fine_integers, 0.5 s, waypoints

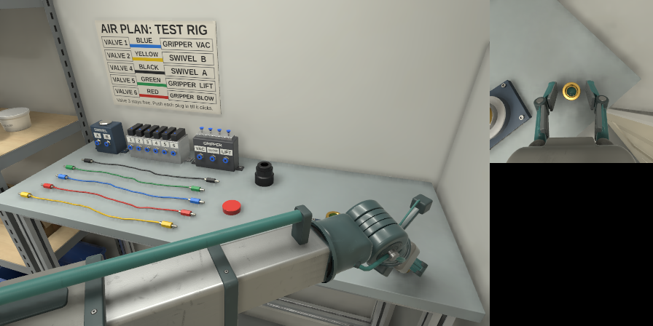R 609 -613 27, 56 -43 -71, -61 -79 0, 50. Camera 109 -435 494, 84 25 -49, 28 -96 -2
60909,-61300,2741,25558,-8692,10576,5007

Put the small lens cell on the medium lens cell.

60910,-61296,2747,25554,-8693,10579,2104
